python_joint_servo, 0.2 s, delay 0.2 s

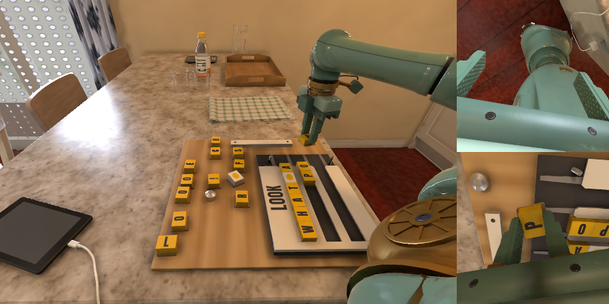R joints 49 101 -36 95 136 -112 -27, 365 -583 87, 0 1 -100, -89 46 0, 26. L joints 148 46 -86 113 -96 139 -156, 320 189 315, 0 0 -100, 0 -100 0, 110. Torso joints 274. Base. Head -45 36. Camera 154 -62 405, 57 -57 -59, -71 -71 0
right.servo_j([0.849, 1.757, -0.627, 1.666, 2.368, -1.959, -0.465])
right.gripper.move(0.026)
left.servo_j([2.582, 0.795, -1.506, 1.981, -1.669, 2.433, -2.725])
left.gripper.move(0.110)
torso.move(0.274)
base.move(0.000, 0.000, 0.000)
head.move(-0.785, 0.628)

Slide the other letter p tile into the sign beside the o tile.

right.servo_j([0.944, 1.733, -0.686, 1.746, 2.375, -1.997, -1.203])
right.gripper.move(0.000)
